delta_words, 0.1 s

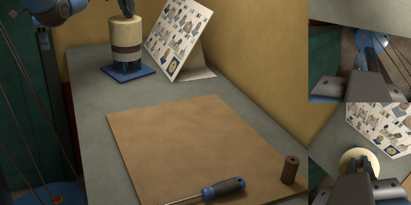R -99 309 1201, 18 90 40, 92 0 -40, 22. L -407 412 1102, 0 100 0, 28 0 -96, 0. Base. Camera 1406, 0 51 86, 100 1 0

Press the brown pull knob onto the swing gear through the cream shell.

R down 2 tipaway 0 open 15 L away 1 B500500500
